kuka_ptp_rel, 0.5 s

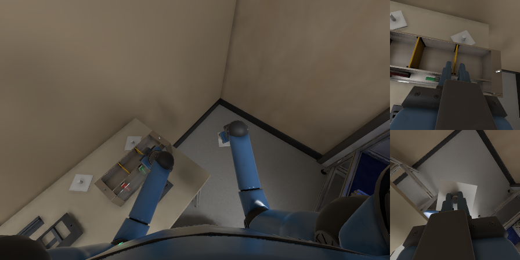R joints -1 3 102 -4 -80 -16, 549 -218 143, 42 -5 -91, 26 -95 18, 15. L joints -24 -3 96 -44 -78 73, 502 196 121, 50 52 -69, 72 -70 0, 20. Torso joints 845. Base. Camera 102 -7 908, 55 -6 -83, -10 -99 0

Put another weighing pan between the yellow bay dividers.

R: PTP_REL {A1 0.04, A2 0.16, A3 -0.28, A4 0.03, A5 0.06, A6 -0.03}
R: GRIP(0.2)
L: PTP_REL {A1 18.21, A2 -7.53, A3 14.60, A4 16.75, A5 6.40, A6 -33.05}
L: GRIP(44.0)
